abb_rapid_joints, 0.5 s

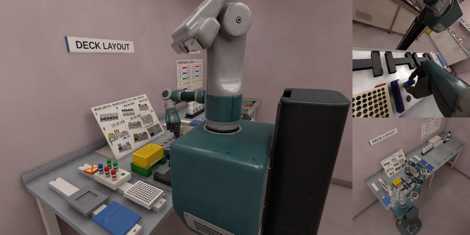R joints 105 69 -107 74 125 -111 -125, 435 -409 100, -1 0 -100, -71 71 0, 5, tips 15 34 124, 16 62 125, 7 45 65, -10 42 58, -22 41 52. Torso joints 596. Base. Camera -66 356 489, 52 -80 -30, -84 -54 -4
MoveAbsJ [104.6,68.8,-107.0,74.4,125.4,-111.4,-124.8], vmax, fine, tool0;
g_MoveTo 4.6;
Set_thumb [15.2,33.9,124.1];
Set_index [15.7,62.4,125.4];
Set_middle [6.5,44.6,64.6];
Set_ring [-10.0,42.1,57.8];
Set_little [-21.5,41.1,52.5];
Set_torso [595.7];
Set_base [0.0,0.0,0.0];

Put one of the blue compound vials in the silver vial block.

MoveAbsJ [105.3,68.8,-106.3,74.4,125.6,-112.6,-124.0], vmax, fine, tool0;
g_MoveTo 9.8;
Set_thumb [15.0,30.1,124.7];
Set_index [15.7,66.3,125.5];
Set_middle [6.5,44.7,64.8];
Set_ring [-10.0,42.2,56.8];
Set_little [-21.1,41.1,52.6];
Set_base [0.0,-0.2,0.0];
